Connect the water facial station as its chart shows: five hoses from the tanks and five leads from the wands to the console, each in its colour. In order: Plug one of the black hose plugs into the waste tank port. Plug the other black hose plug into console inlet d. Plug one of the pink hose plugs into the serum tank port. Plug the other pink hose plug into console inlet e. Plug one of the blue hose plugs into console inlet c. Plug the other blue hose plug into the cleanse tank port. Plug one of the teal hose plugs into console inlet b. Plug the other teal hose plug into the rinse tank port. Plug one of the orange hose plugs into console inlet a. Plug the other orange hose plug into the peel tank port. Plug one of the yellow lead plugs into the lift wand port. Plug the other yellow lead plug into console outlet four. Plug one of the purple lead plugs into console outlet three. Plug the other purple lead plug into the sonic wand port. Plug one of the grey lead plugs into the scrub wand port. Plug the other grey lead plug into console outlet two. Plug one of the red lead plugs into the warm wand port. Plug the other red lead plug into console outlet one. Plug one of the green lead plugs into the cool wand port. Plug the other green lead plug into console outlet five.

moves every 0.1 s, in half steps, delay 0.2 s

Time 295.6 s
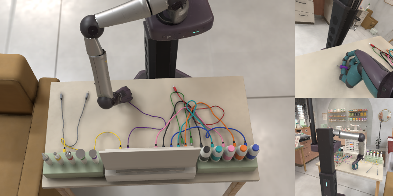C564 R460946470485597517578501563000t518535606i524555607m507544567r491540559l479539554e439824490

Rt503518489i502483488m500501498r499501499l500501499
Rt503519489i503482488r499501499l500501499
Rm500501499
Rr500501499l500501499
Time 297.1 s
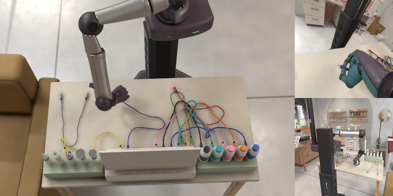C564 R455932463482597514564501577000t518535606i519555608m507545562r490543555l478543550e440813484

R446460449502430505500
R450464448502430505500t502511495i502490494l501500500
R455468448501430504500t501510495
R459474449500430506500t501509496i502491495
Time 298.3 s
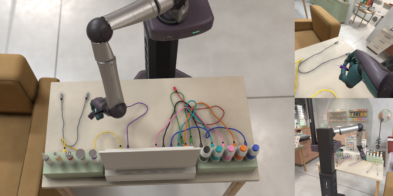C564 R432920433474595483447500585000t519535606i519555607m507545563r489543556l478542551e452799466

R507522443497430503500t502520488i504482487
R510526442495430502500
R512528443495432502500
R511532440495434502500e499520497
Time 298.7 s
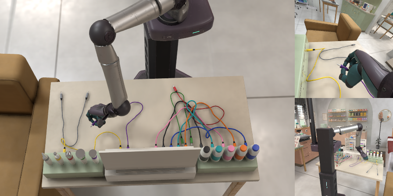C564 R433923422481594472417500556000t519535606i519555607m507545563r489543556l478542551e455798463

R511534440496436501500e496530499
R508540441496446501500e496538499
R507542445496458501500e503544491
R505542455496474501500
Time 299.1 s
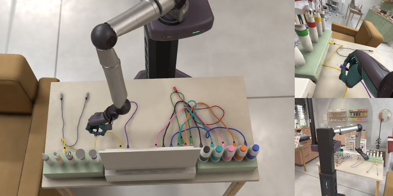C564 R435929411494593465402500519000t519535606i519555607m507545563r489543556l478542551e456802461

R504538465
R501524479
Rt501517491i503483490r500500499
Rt500512494i502487493m500500499r500501499l500501499
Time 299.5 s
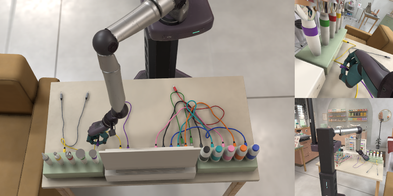C564 R436936402501593463400500499000t519535606i519555607m507545563r489543556l478542551e457809459

R502500501t500510496i502490495
Ri501489494
Rt501511495l501499501
hold
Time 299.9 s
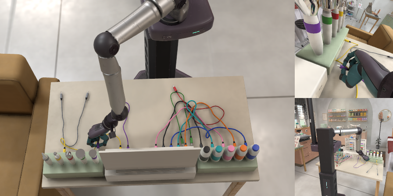C564 R436938401501593462400500499000t517535606i521555608m507545562r490544555l478543550e457811459

hold
hold
R497500501502506501500
R494502500504514499500
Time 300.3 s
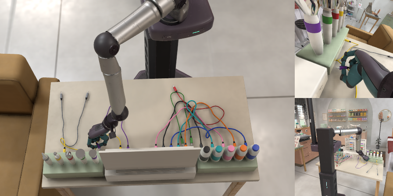C564 R436938401501593462400500499000t515535607i525553608m507545562r490544555l478542551e457811459

R492502499504518499500
R493502502504518499500
hold
R499500502502506501500
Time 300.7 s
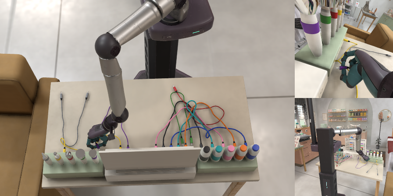C564 R435938401499593464400501505000t515535607i525553608m507545562r490544555l478542551e458812457

hold
R502498501500502500500
hold
hold
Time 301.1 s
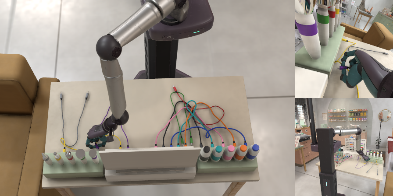C564 R434939401496594465401500511000t515535607i525553608m507545562r490544555l478542551e459812456

hold
Rt503509495i495493496m500500501r500499500
Rt503507496i495495497
Rt503506497
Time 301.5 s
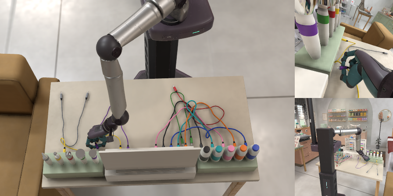C564 R434938401496594465401500511000t515535607i524553608m507545562r490544555l478542551e459812456

Rt502506498i501494497
Rt501505498i501495497m500499501r500500501l500500501
Rm500499502r500499502
Rt501505498i501496498m500499503r500499502l501499502
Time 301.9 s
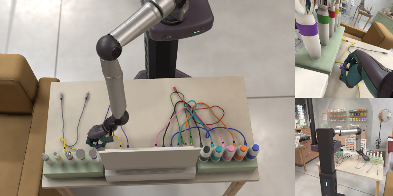C564 R434938401496594465401500511001t517534607i519555609m507545563r490543556l478542551e459812456

Rm500500503r500499502l501499502
Rm500500503r500499502l501499502
hold
hold
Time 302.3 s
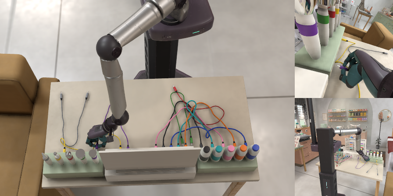C564 R434938401496594465401500511001t517534607i519555609m507544566r490542558l478541553e459812456

Rt501507497i501493496
Rt501508496i501492495m500500498r500501499l500501499
Rm500500497r500501498l500501498
Rt501508496r500501498
Rm500501498r500501498l500501498
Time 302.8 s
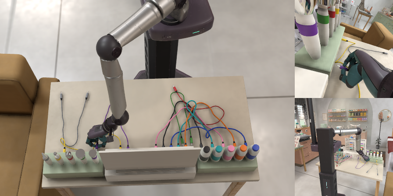C564 R434938401496594465401500511001t517534607i519555609m507544567r490542559l478540554e459812456

hold
hold
R503494499506492500500
R504492495511484500500
R505490493513482498500
